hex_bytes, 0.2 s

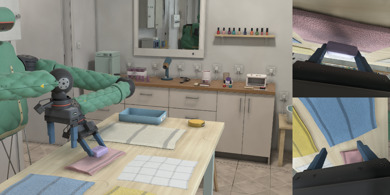R -282 420 1199, 0 100 0, -88 0 47, 85. L -199 537 1436, 58 73 -35, 51 0 86, 75. Camera 582, 0 21 98, 100 0 0

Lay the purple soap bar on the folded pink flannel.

8048018008008008013AF86E7C684B7A97AF7B0676
